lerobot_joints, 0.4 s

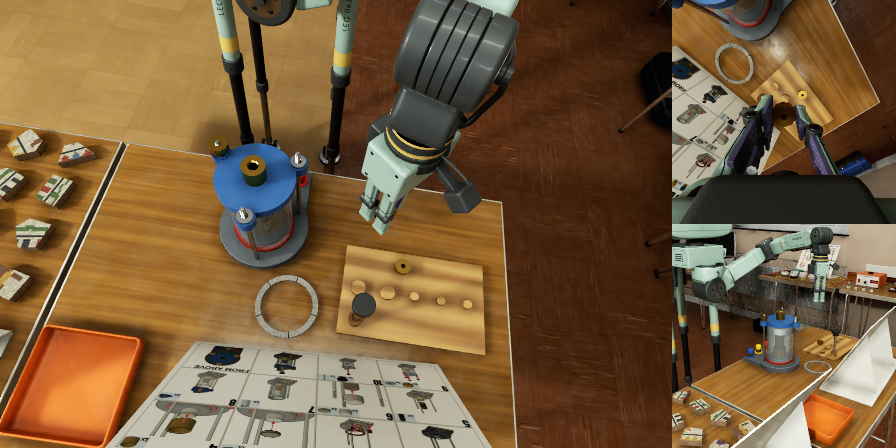R joints -82 113 74 99 65 101 -69, 643 216 1018, 0 0 -100, -72 69 0, 27. Torso joints 613. Base. Camera 883 134 1457, -43 4 -90, -8 99 8
{"j1.pos": -81.9, "j2.pos": 112.7, "j3.pos": 74.0, "j4.pos": 98.6, "j5.pos": 64.8, "j6.pos": 101.0, "j7.pos": -68.5, "grip.pos": 23, "t1.pos": 612.9, "forward.pos": 0.0, "left.pos": 0.0, "turn_left.pos": 0.0}

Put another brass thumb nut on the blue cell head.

{"j1.pos": -78.4, "j2.pos": 114.0, "j3.pos": 71.8, "j4.pos": 100.4, "j5.pos": 62.5, "j6.pos": 102.1, "j7.pos": -93.0, "grip.pos": 15, "t1.pos": 612.8, "forward.pos": -0.1, "left.pos": 0.0, "turn_left.pos": 0.0}
